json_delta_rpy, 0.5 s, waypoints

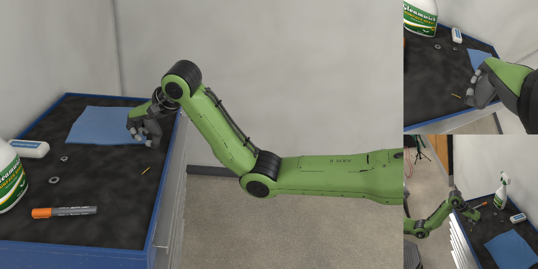R 645 -367 1043, 0 0 -100, 83 -56 0, 7, tips 17 31 106, 18 63 108, 6 43 74, -10 40 66. Camera 501 216 1451, 0 -85 -53, -100 -4 6

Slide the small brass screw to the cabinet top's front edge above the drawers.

{"done": true}
